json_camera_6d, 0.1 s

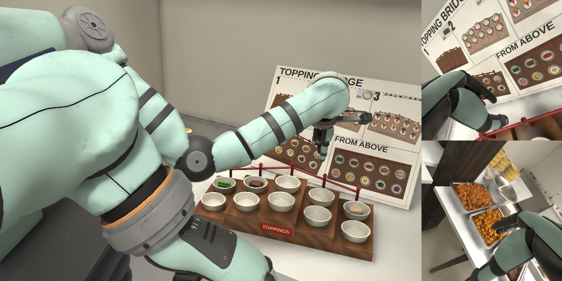R 13 152 317, 0 90 43, 98 9 -17, 81, tips 13 -10 103, 18 89 104, 3 89 105. L 261 29 931, 5 91 42, -9 42 -90, 14, tips 13 -21 105, 13 -58 105, 6 -37 62. Base. Camera 557, 0 -90 -43
{"right": {"position": [0.013, 0.152, 0.317], "rotation": [0.195, -0.420, 0.887, 0.981, 0.087, -0.174], "gripper": 0.081, "thumb": [0.013, -0.010, 0.103], "index": [0.018, 0.089, 0.104], "middle": [0.003, 0.089, 0.105]}, "left": {"position": [0.261, 0.029, 0.931], "rotation": [0.995, -0.009, -0.104, -0.090, 0.421, -0.903], "gripper": 0.014, "thumb": [0.013, -0.021, 0.105], "index": [0.013, -0.058, 0.105], "middle": [0.006, -0.037, 0.062]}, "base": [0.000, 0.000, 0.000]}

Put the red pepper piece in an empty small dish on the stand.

{"right": {"position": [0.013, 0.152, 0.317], "rotation": [0.195, -0.419, 0.887, 0.981, 0.087, -0.174], "gripper": 0.081, "thumb": [0.013, -0.010, 0.103], "index": [0.018, 0.089, 0.104], "middle": [0.003, 0.089, 0.105]}, "left": {"position": [0.234, 0.011, 0.960], "rotation": [0.998, -0.069, -0.003, 0.027, 0.425, -0.905], "gripper": 0.014, "thumb": [0.013, -0.021, 0.105], "index": [0.013, -0.058, 0.105], "middle": [0.006, -0.037, 0.061]}, "base": [0.000, 0.000, 0.000]}
